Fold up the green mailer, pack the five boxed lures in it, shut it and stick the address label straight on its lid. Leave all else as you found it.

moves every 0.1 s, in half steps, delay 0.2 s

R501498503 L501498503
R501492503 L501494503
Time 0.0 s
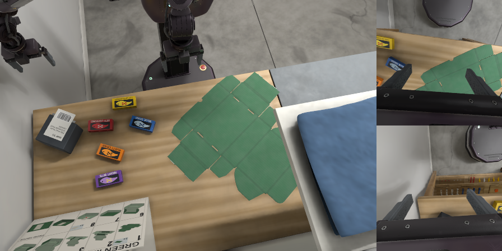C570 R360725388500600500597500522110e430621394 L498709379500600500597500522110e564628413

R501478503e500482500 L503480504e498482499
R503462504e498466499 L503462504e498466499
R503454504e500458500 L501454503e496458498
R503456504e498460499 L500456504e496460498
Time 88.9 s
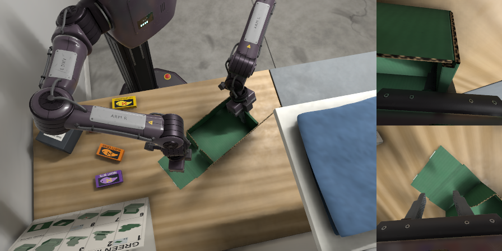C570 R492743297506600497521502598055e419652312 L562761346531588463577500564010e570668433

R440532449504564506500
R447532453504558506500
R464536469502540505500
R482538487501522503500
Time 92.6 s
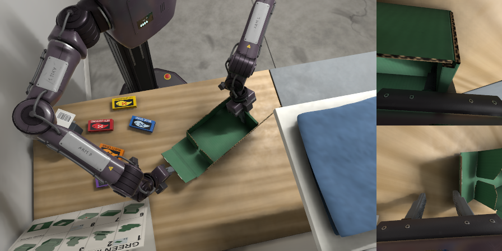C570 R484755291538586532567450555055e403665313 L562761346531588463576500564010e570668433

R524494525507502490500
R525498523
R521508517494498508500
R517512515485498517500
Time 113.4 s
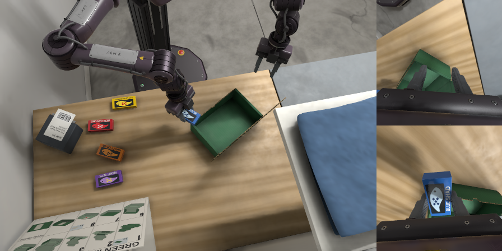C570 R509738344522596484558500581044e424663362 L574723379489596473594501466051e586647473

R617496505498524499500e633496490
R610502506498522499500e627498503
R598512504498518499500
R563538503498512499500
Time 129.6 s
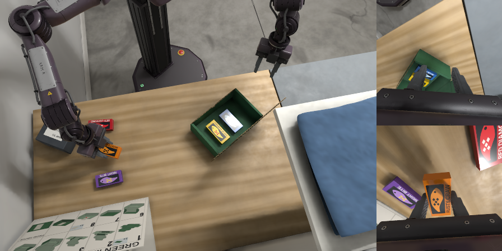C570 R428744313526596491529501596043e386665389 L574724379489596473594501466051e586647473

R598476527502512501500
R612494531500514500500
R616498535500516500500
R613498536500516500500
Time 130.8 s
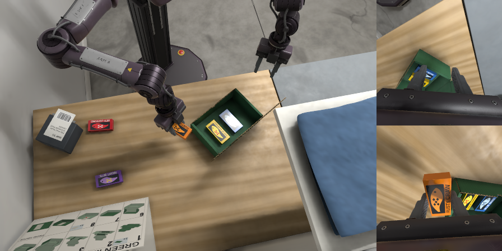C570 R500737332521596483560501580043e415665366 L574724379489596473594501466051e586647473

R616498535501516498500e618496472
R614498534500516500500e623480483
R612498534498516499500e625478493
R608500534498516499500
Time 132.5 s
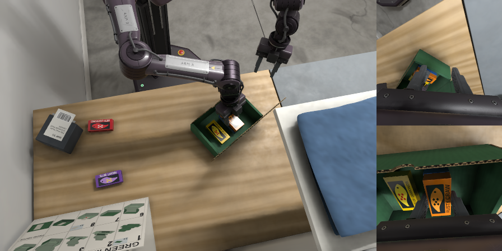C570 R547756345517596479577500564043e463671362 L574724379489596473594501466051e586646473

hold
hold
hold
R499496502
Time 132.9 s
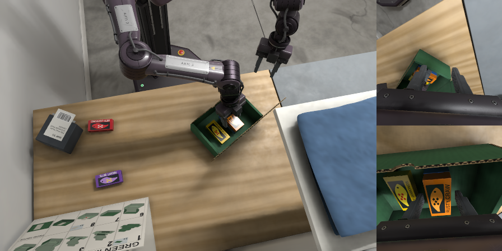C570 R547756345517596479577500564070e463671362 L574724379489596473594501466051e586646473

R499482502
R497460501e504478500
R493430501e497464496
R486408502500496500500e488458497
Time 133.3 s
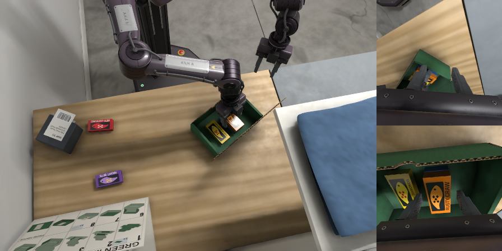C570 R547752344517596479577500564070e463669362 L574724379489596473594501466051e586647473

R454426503501490503500e459458494
R420460502501484503500e431466491
R394486498501478503500
R384494498503476504500
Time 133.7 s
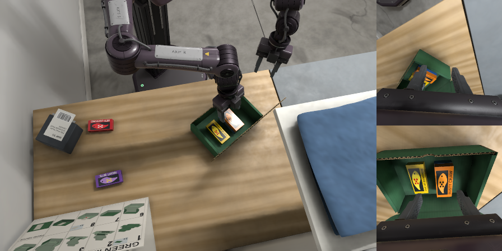C570 R538738344518596480572501569070e452660360 L574724380489596473594502466051e586647473

R381500499502476505500
R382500501502476505500
R384500502502476505500
R385498500503474504500
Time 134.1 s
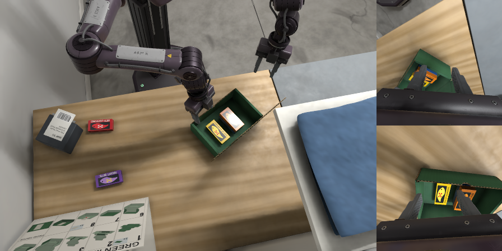C570 R514737344519597484560502580070e432660361 L574724379489596473594501466051e586647473

R383498500501474503500
R381498499500476504500
R381498499502476505500
R381498499502476505500
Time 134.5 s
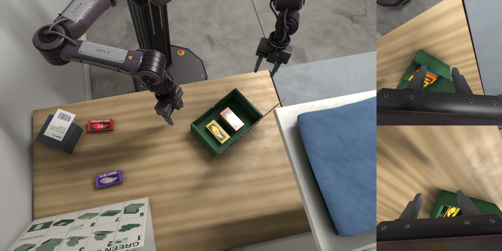C570 R485737343519598489541502591070e402664373 L574724379489596473594501466051e586647473

R382500501502476505500
R382502501503476504500
R382500501501476503500e450492563 Le496500494
R382498501500474504500e459470563
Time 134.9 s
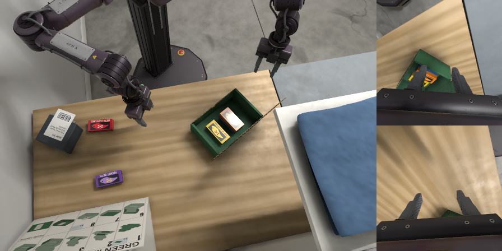C570 R458737343518598495523501597070e386668388 L574724379489596473594501466051e586647473

R379500502502474505500e470452554
R381500499502476505500e478442547
R390504499500478504500e489440537
R402508500501480503500e500438524
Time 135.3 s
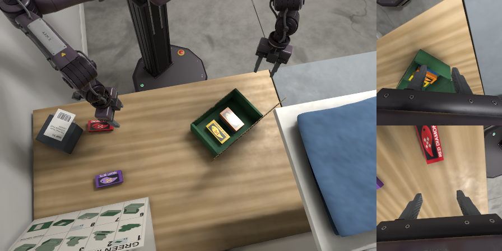C570 R431738343515599499504500600070e378658402 L574724379489596473594501466051e586647473

R430524502501484503500e506458507
R460534501499490502500e507482494
R482524500e503498493
R495508502
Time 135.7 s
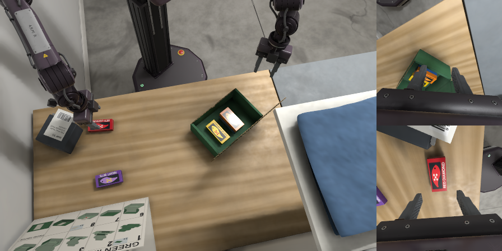C570 R415743342514599501492500600070e378648406 L574724379489596473594501466051e586647473

hold
L500498504
hold
R499504502
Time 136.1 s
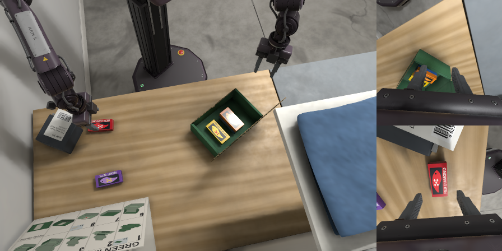C570 R415744342514599501492500600070e378648406 L574724379489596473594501466051e586647473

R499514502
R500530504
R500544504
R498554504
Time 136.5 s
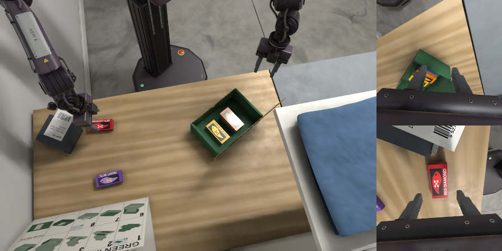C570 R415748342514599501492500600070e378649405 L574724379489596473594501466051e586647473

R498556504
R498548504
R501536503
R501518503
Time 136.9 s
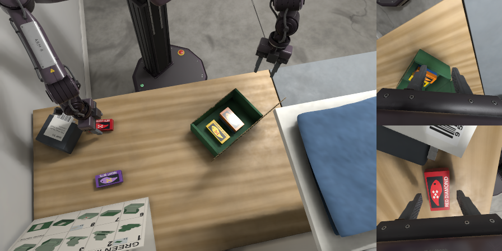C570 R414760342514599501492500600070e380652400 L574724379489596473594501466051e586647473

hold
hold
hold
R499498502500500500464
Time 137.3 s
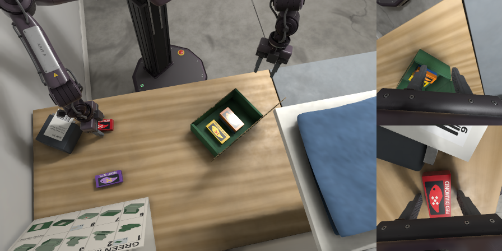C570 R415763342514599501492500600070e380652399 L574724379489596473594501466051e586647473

hold
hold
hold
hold
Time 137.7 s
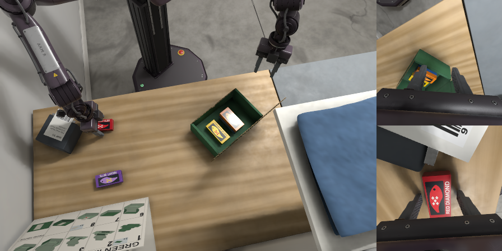C570 R414763342514599501492500600060e380652399 L574724379489596473594501466051e586647473

hold
R501492503
R501462503
R503428504
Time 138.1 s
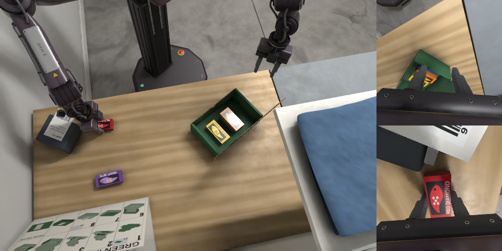C570 R415762342514599501492500600044e380652399 L574724379489596473594501466051e586647473

R508404502500502500500e491488524
R519398502500506500500e494494517
R548422501500512500500
R581454497500518500500e512506470
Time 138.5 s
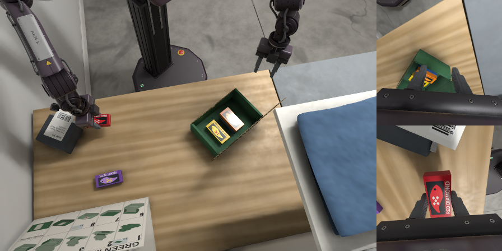C570 R417743342514599500494500600044e378649406 L574724379489596473594501466051e586647473

R607482493502524501500e525516443
R621496493502528501500e534524430
R624500495500528500500e540534426
R621500498499528497500e543552428
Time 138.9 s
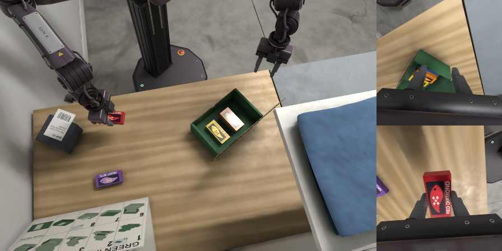C570 R439737340513599499512500599044e382652396 L574724379489596473594501466051e586647472

R600498499499522497500
R577496497498518499500
R565498498500516500500
R560498500500514500500
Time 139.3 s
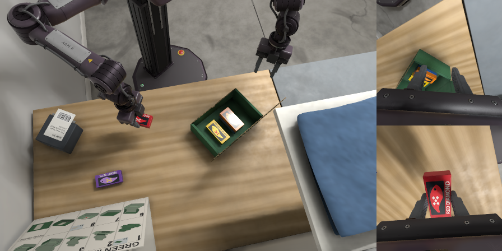C570 R461738339513599496529500596044e391662383 L574724379489596473594501466051e586647473

R546498502500510500500e534520470 Le495502496
R530498501500506500500e526502479 Le494502493
R525494499498506499500e524498483
R524494500498506499500e523502480
